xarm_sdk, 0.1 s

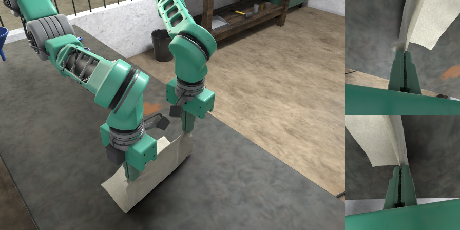R 571 -273 91, -3 -1 -100, 98 18 -3, 2. L 537 -77 90, -3 -1 -100, -98 -18 3, 1. Camera 942 -463 606, -59 49 -64, 65 76 -1
right.set_servo_cartesian([570.9, -272.6, 90.7, -178.1, 0.1, 100.5])
right.set_gripper_position(14)
left.set_servo_cartesian([536.9, -77.5, 89.8, 178.2, 0.0, -79.4])
left.set_gripper_position(12)

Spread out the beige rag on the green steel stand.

right.set_servo_cartesian([548.8, -278.7, 61.6, -171.0, 0.2, 99.5])
right.set_gripper_position(0)
left.set_servo_cartesian([516.2, -83.4, 60.6, 171.1, 0.0, -80.4])
left.set_gripper_position(0)
